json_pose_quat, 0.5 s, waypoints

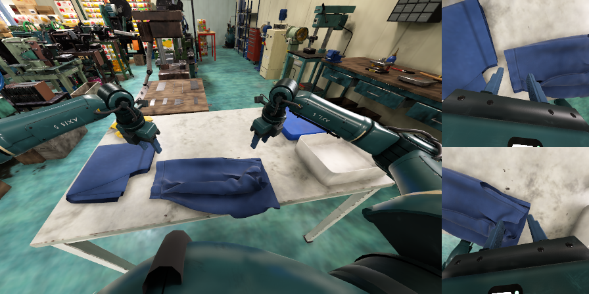R 485 -273 152, 20 6 -98, 35 -94 2, 48. L 555 119 152, 18 -9 -98, -53 -85 -2, 48. Base. Head -15 42. Camera 110 -22 512, 72 -19 -67, -26 -97 0
{"right": {"position": [0.485, -0.273, 0.152], "rotation": [0.010, -0.978, -0.179, -0.103], "gripper": 0.048}, "left": {"position": [0.555, 0.119, 0.152], "rotation": [0.017, 0.956, -0.276, 0.101], "gripper": 0.048}, "base": [0.000, 0.000, 0.000], "head": [-0.262, 0.734]}

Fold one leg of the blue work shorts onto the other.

{"right": {"position": [0.489, -0.276, 0.109], "rotation": [0.004, -0.893, -0.447, -0.051], "gripper": 0.053}, "left": {"position": [0.574, 0.116, 0.106], "rotation": [0.007, 0.845, -0.533, 0.052], "gripper": 0.053}}
